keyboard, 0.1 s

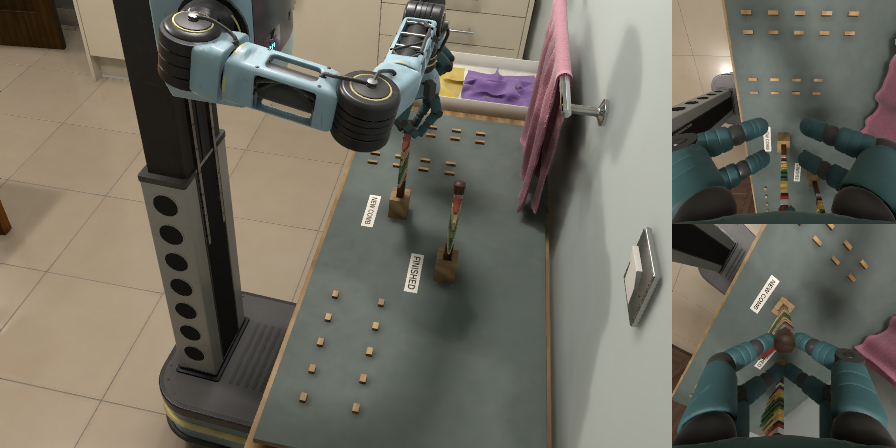R 164 732 1125, 0 100 0, 90 0 43, 16, tips 18 -16 130, 19 17 130, -19 6 127, -19 -6 127. L 194 729 1315, 0 100 0, 98 0 -22, 26, tips 19 21 109, 19 -21 109, -19 -21 109, -19 21 109. Base. Camera 976, 1 66 75, 100 -2 0

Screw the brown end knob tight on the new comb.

R> a3 e9 x15
